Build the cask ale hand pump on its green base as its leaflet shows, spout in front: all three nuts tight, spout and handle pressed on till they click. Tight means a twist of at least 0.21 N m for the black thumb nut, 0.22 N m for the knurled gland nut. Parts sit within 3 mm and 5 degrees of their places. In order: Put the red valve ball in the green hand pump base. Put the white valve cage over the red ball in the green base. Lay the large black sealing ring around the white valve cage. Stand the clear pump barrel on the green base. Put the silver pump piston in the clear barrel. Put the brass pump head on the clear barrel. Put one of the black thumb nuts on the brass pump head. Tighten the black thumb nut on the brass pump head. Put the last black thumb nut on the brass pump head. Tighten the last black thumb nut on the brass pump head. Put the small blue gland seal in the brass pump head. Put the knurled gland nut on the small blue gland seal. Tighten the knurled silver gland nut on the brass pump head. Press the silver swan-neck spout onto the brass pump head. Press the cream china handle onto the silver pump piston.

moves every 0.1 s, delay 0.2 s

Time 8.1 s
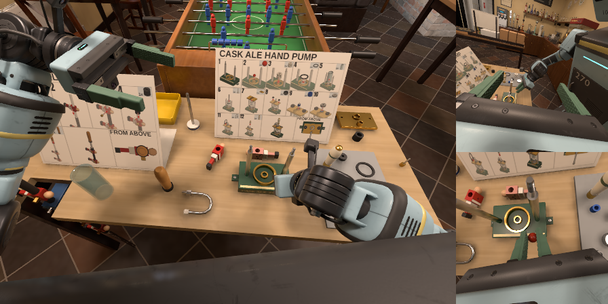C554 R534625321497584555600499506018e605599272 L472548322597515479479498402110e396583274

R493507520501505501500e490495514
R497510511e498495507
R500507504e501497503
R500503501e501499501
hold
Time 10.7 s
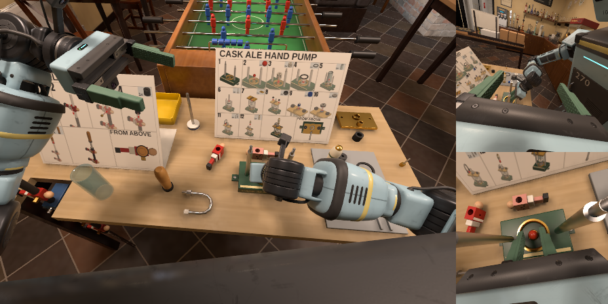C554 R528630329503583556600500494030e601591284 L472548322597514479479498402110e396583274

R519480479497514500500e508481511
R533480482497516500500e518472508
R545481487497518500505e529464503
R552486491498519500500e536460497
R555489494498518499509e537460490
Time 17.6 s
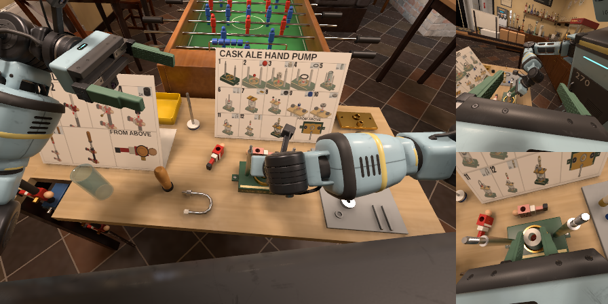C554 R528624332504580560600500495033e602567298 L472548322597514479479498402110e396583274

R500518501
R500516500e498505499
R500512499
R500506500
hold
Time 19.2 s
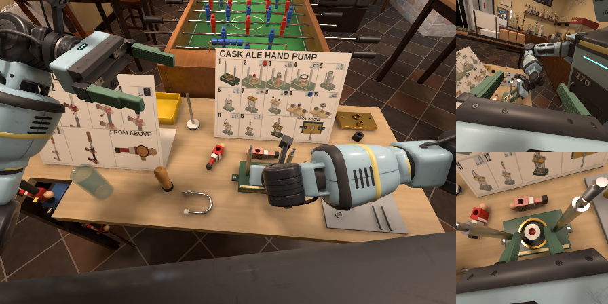C554 R528627326504580560600500494047e601570298 L472548322597514479479498402110e396583274

R530499477498507500500e522497488
R543500483498510500500e534494480
R552502489498512501504e540491473
R554504495498512501500e540488469
R554504500498513500509e537486469
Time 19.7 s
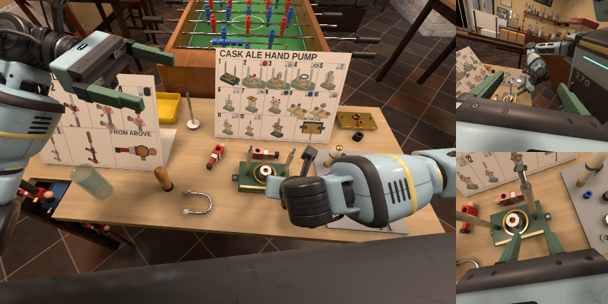C554 R543626316510582557598501481047e615567289 L472548322597514479479498402110e396584274

R553503505498513500500e532484469
R554504508499514500509e529483469
R554503510499514500500
R552502512499513499509
R552501515500513499500
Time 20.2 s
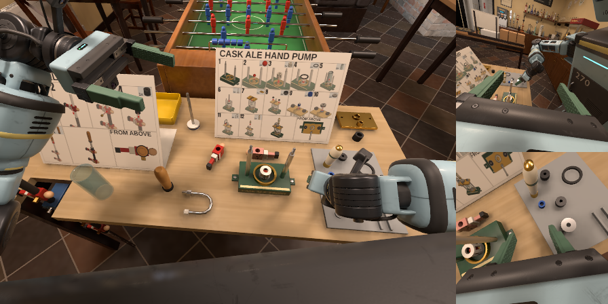C554 R572628318523583550591501458069e633559272 L472548322597514479479498402110e396583274

R551500519501512499500
R550500523501512499500
R547500526501511499500
R545501529501509499500
R537502528501507500500e500495502
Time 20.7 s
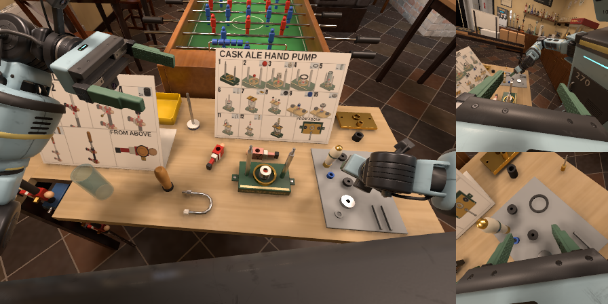C554 R599629328535583544578500438078e639554263 L472548322597514479479498402110e396584274

R526503523501505500500
R515506517
R506512508
R502511502
R500506500
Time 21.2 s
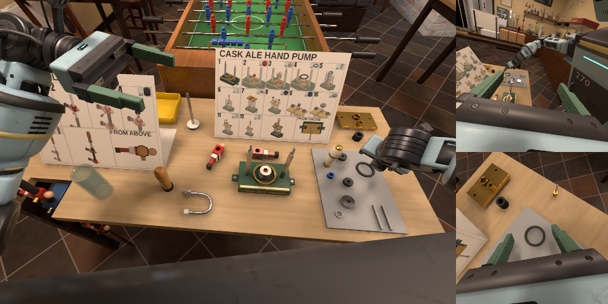C554 R614631340539582541572500431078e638553264 L472548322597514479479498402110e396583274

hold
hold
hold
R500506500
R500513499
R500518500
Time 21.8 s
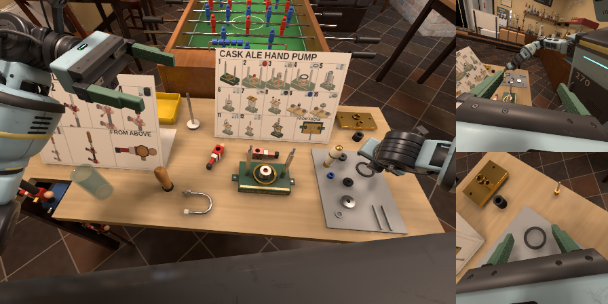C554 R615634340540582542572500431078e638554265 L472548322597514479479498402110e396583274

R500518501500501500500
R500515500
R500511499
hold
R499502500
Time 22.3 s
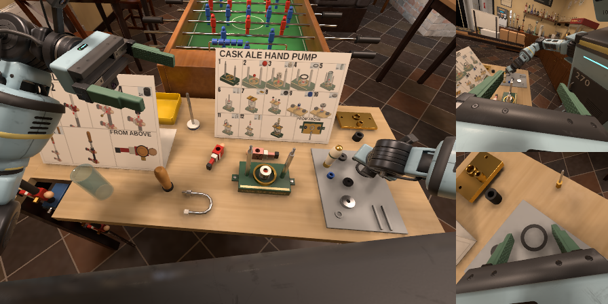C554 R615642340540582541572500430078e636558267 L472548322597514479479498402110e396583274

hold
R500500500500500500487
hold
hold
hold
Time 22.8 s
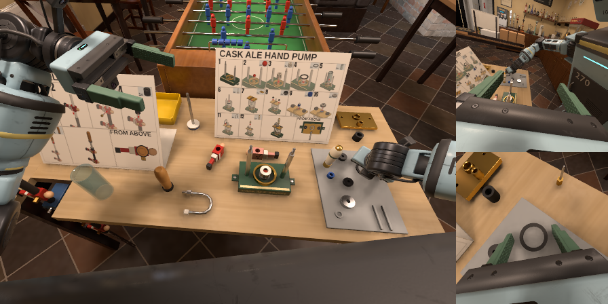C554 R615643340540582541572500430068e636558267 L472548322597514479479498402110e396583274

R500500500500500500482
hold
hold
hold
hold
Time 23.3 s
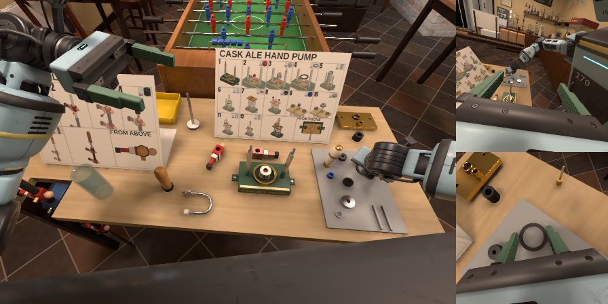C554 R614643340540582541572500430056e636558267 L472548322597514479479498402110e396583274

hold
R500492500 L494505500497498504500
R499484498499499500500 L488510500494497509500
R492480492499496500500 L483515499493495513500
R484480485499494500500 L481518499492494514500
R473480479499492501500 L480520499491493515500
R464481476499490501500 L480520499491493515500
R456483476499489501500e500495502 L479520499491492515500
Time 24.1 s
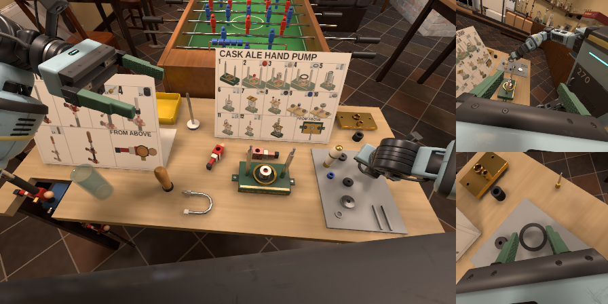C554 R610634336537582543576499435056e639554263 L464555321594531484489483402110e387579269

R453486478498489501500 L479519500492491514500
R450488482499489501500 L479519500492490514500
R450492484499490500500 L479519499492489514495
R449494486499490500500 L479518499493488514500
R448494487500489500500 L478518500494488513492
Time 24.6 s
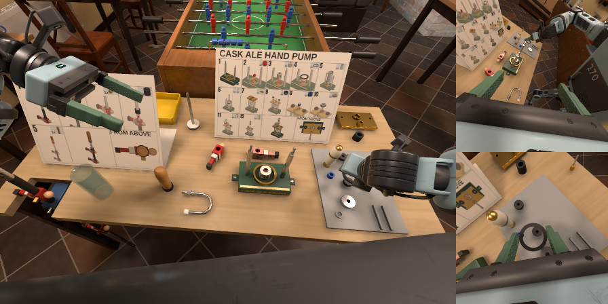C554 R585625324526584548588500452056e636555268 L453566321584553492512467406110e378574263

R447494489500489500500e475512532 L478518500494488513500
R446495490500489501500e470512534 L477518500494487512496
R445497492501489500500e464514536 L477518501495486512500
R446498494501489500500e461516534 L477519501495485512496
R446498499501489500500e459513531 L478517500496485511500
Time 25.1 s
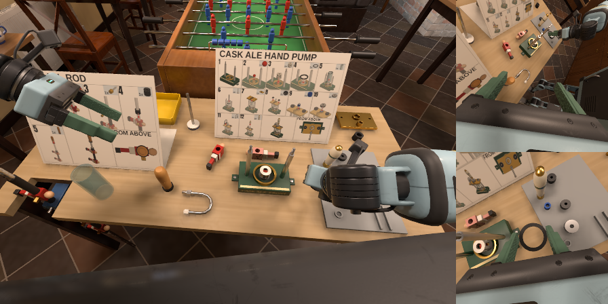C554 R553623317515584553596500473056e621563285 L440577321568573505545463419097e371569256

R448499504501489500500e459511527 L478516500497485511496
R457501511502490500500e466506521 L478516501497485510500
R469504518501492500500 L479517501498484510496
R482505524501494500500 L479517500499483510500
R493506526501496500500 L479517499499483509500
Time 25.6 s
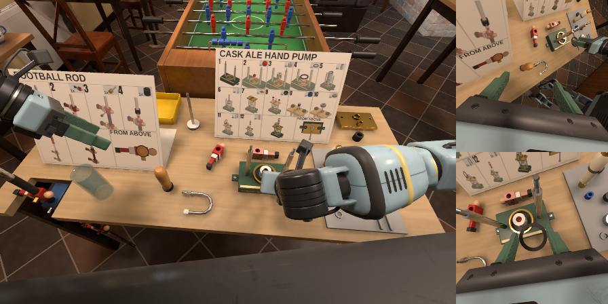C554 R531622319506582556599500489056e602567298 L429585321552584515570469436085e366566249

R500507524 L479518500500484508500
R503505521 L478517500501483508500
R502503512 L478517500501483508500
R501501504 L479516500502483508500
L479515500503483507500
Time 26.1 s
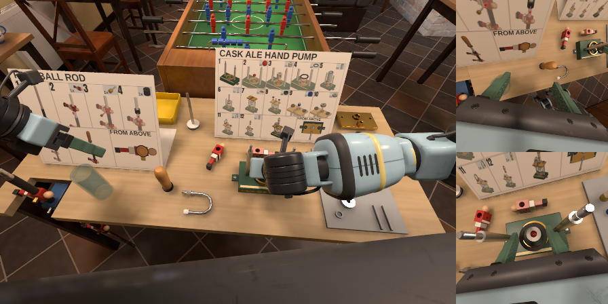C554 R528625331504582557600499494056e602567298 L417594321530591528591482462085e362564241

L479514500504482506500
L479514501505482506500
L480515501505483506500
L483514500505485505500
L486514500505487504500
